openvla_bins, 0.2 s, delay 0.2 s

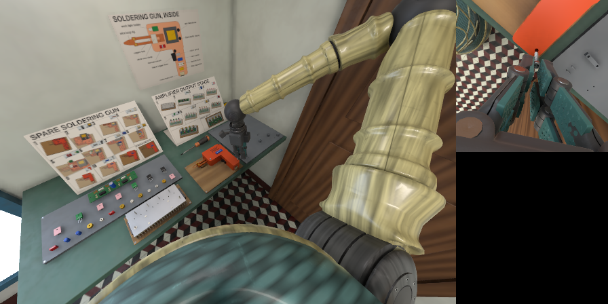R 62 10 736, 15 71 68, 39 -68 62, 8. Base. Head -27 47. Camera 1454, 0 -68 -73

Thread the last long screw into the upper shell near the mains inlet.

128 128 128 128 128 128 13 128 128 128 128 128
